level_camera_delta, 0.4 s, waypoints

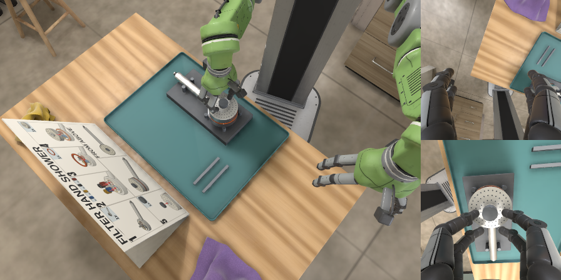R 15 780 452, 0 100 0, -71 0 -71, 39, tips 18 -28 147, 18 27 147, -18 22 146, -18 -21 145. L 280 593 144, 0 100 0, -93 0 37, 126, tips 18 74 147, 18 -74 147, -18 -74 147, -18 74 147. Base. Camera 887, -1 92 38, 100 1 0

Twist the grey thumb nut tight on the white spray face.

R495499484500395500498t500501500i500500500m500504501r500495501 L500500500500500500500 B500500500
